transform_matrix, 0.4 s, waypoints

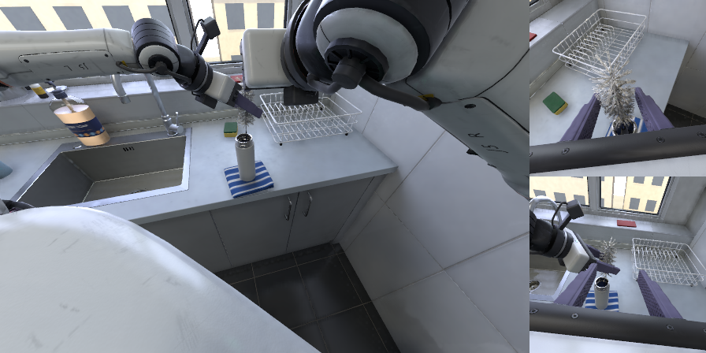R 450 213 385, 65 63 -43, 69 -72 -3, 76. L 542 335 269, 75 -14 -65, -18 -98 0, 63. Camera 139 41 500, 60 36 -72, 51 -86 0
right matrix: 0.332 0.688 0.645 0.450 0.280 -0.725 0.629 0.213 0.901 -0.028 -0.433 0.385; gripper: 0.076
left matrix: 0.639 -0.183 0.747 0.542 -0.121 -0.983 -0.137 0.335 0.759 -0.003 -0.651 0.269; gripper: 0.063

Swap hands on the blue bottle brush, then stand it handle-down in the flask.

right matrix: 0.332 0.688 0.645 0.450 0.280 -0.725 0.629 0.213 0.901 -0.028 -0.434 0.385
left matrix: 0.641 -0.183 0.746 0.541 -0.122 -0.983 -0.137 0.335 0.758 -0.003 -0.652 0.270; gripper: 0.094
